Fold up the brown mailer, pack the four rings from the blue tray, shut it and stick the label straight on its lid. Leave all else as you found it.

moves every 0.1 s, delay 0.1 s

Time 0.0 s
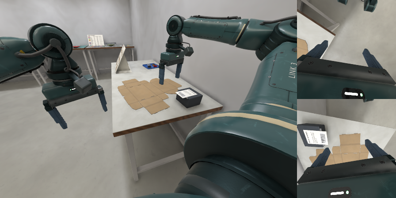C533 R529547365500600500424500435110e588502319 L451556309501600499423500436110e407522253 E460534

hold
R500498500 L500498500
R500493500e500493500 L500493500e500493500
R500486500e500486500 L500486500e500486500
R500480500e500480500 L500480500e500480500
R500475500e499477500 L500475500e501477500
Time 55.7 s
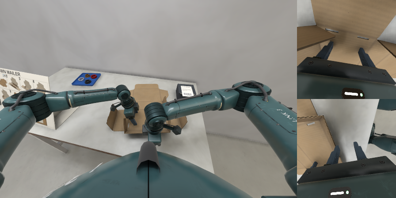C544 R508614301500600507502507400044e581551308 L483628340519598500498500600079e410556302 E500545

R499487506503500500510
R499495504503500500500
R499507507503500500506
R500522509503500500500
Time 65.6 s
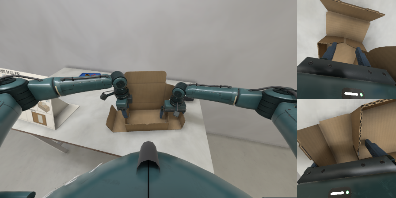C544 R536625340494600499400494495110e600551300 L470611338499600499497501600060e406544302 E500545

R490476501500500509500
R487472501499499513500
R482469501499499515500 L499514497496501500500
R479470501500500516500
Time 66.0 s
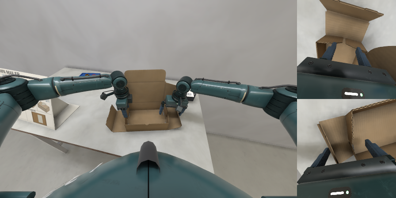C544 R534616340482598499402482496110e603549298 L470611339499600500497500600061e406544302 E500545

R479474501500500515500
R483481501500499513500
R493490501
R506498501500499502500e506497496
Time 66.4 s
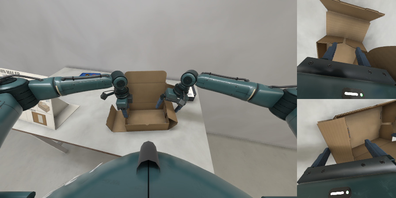C544 R527606340465594499406465495109e606548296 L471611339499600498497501600059e407544302 E500545

R517507502500500497500e506496496
R523516503500500494500
R521525502500500492500
R516530501500500492500
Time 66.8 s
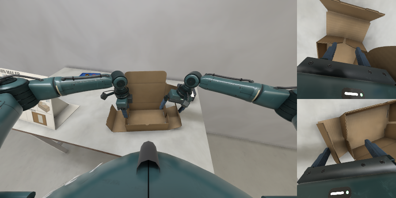C544 R535612340471596499404471495109e609548294 L471611339499600498497502600059e407544302 E500545

R509529501500500494500
R505523502500500496500
R502514501
R501507501
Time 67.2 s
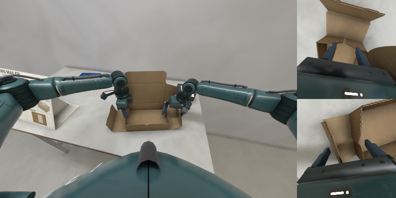C544 R538621340477597499403477495109e607551294 L471611339499600498497502600059e407544302 E500545

hold
hold
R499501501
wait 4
R500501500
hold
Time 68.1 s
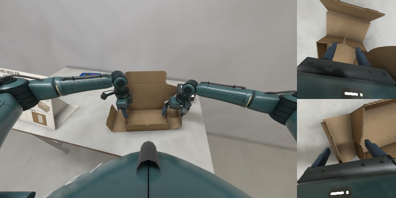C544 R538621340477597499403477495109e607552294 L471611339499600498497502600059e407544302 E500545

hold
hold
R497502501500500498500
R493502501500500496500
R488497501
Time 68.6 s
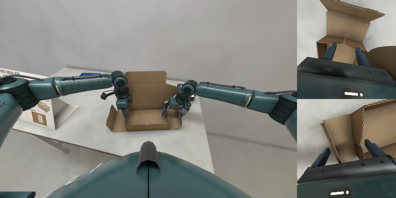C544 R537622340479598499402479495109e607552295 L471611339499600498497502600059e407544302 E500545

R486491501
R483483501499500505500
R481476500499500511500e504493499
R478475500499500514500
